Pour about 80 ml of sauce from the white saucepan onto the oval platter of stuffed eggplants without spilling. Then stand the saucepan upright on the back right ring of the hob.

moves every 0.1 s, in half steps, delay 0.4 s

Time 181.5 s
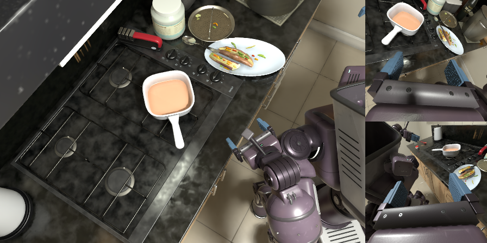C566 R647705428418514445444502583094e710781463 L539715338463550578584482551094e583750244

hold
R501496498 L501498498e471512499
R501486496502500501500e516480495 L501488491503500500500e434526496
R500472493e528464486 L504474478509500501500e444522492
R501462491503500500500e528452476 L507462463512500504500e480512483
R504454491e525446469 L514452451516500505500e504508478
R502448494502500501500e524440468 L514444441519500504500e508512476
R498442496e522436469 L515440432521500505500e508514479
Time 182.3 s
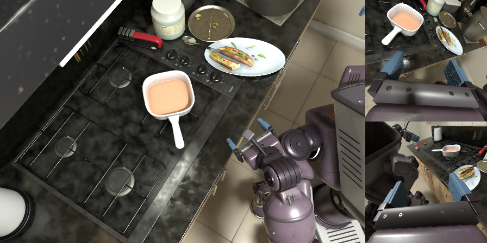C566 R647703427418514445445501583094e711780463 L539713337463549579584481551094e577753244

R500448497e518442469 L515446439519500504500e507510480
R501456498501502498500e515450466 L514454446516500505500e504508481
R500460500e513452465 L512456449516500505500e504506481
R500456500e513448465 L513456445516500505500e506506482
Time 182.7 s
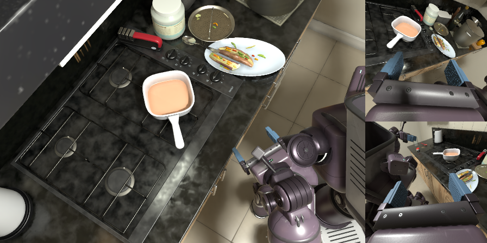C566 R648692425418515445444499583094e717768457 L542702325461537585585477548094e575756239

R500458497500500500500e513452465 L512458447515500503500e503504482
R500462500e511456464 L512462452515500503500e502502484
R499462504e511454464 L512460452515500503500e503502485
R499458502e510448465 L512458447516500505500e502500487
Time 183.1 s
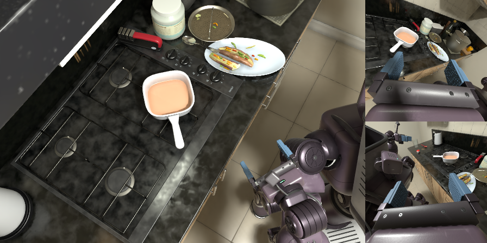C566 R648683425418515445445499583094e720756451 L545693314460525588585475546094e576758235

R498456499e509448467 L513456445516500505500e502498487
R499458502e509448467 L512458449515500503500e501496488
R499460504e511450468 L511460454513500502500e501494488
R499462504498500499500e510450470 L512462457513500502500e501492491
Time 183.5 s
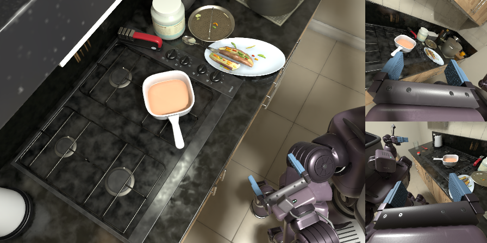C566 R648673425418515445444499583094e722746443 L548683302460512591586472542094e577758232

R499464504e507452470 L509464460513500502500e500490493
R498462506e506450472 L509462460510500503500e500488493
R498460506e507448473 L508460461510500503500e500484493
R498462506498500499500e509448474 L509460464510500503500e502482494
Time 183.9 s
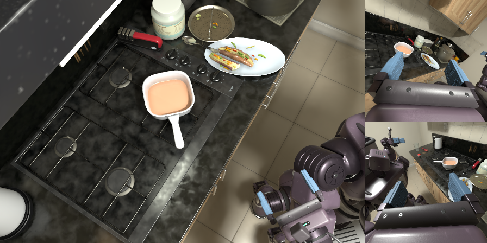C566 R648664425418515445444499583094e724734436 L551674291459501591587470539094e577757229

R498464506e509452477 L508462469510500503500e501482496
R498472506497502500500e508458479 L506466475e501482498
R498480506e510466480 L505476484504500501500e500486503
R499490504498500499500e509476487 L501486491e500492503
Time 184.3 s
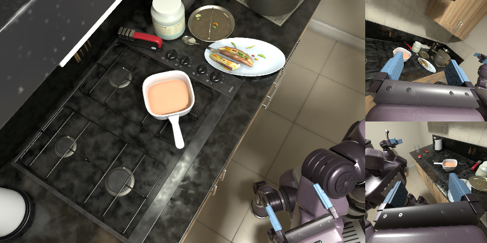C566 R648656426418515445444500583094e725723430 L553665283460493591588468536094e577755228

R499498504e505490496
Re503498500
hold
L502498497502500501500
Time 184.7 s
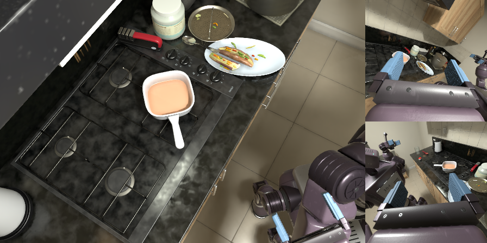C566 R648650427418514445445501583094e727714425 L554659278460488591588467535094e578751227

hold
L496502502500502500500e481502506
L489506509498504499500e430506521
L482512514498508496500e374506547
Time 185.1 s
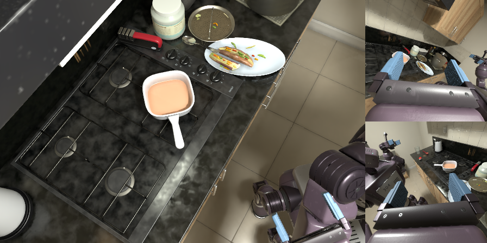C566 R647651428418514445444502583094e728713425 L554659278460488591588467535094e578750228

L474520523496512495500e335502578
L468524526496512495500e351498589
L461530536493516493500e402508580
L449540547490522490500e450526572
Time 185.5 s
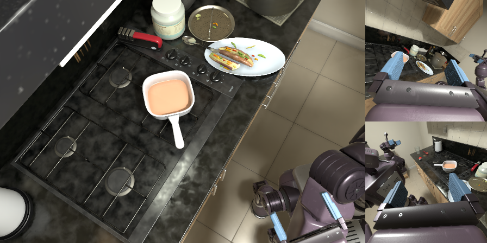C566 R648651428418514445444502583094e728713425 L553660279462488592589467533094e571751230

L438548554490528490500
L430552558488530489500
L430554558488528489500
L433554558489528487500
